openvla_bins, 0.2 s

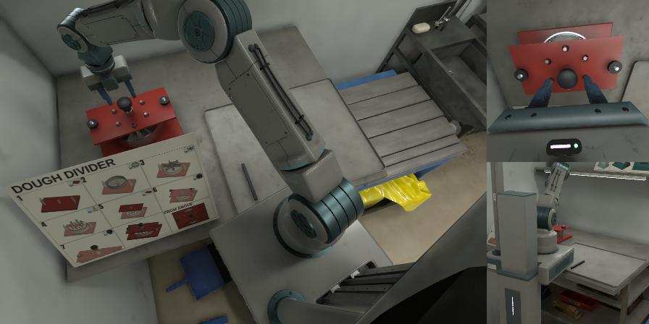R -361 -193 787, -2 43 90, 91 -36 19, 58. Base. Camera 809, 2 -43 -90

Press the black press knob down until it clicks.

128 128 128 128 128 128 135 128 128 128
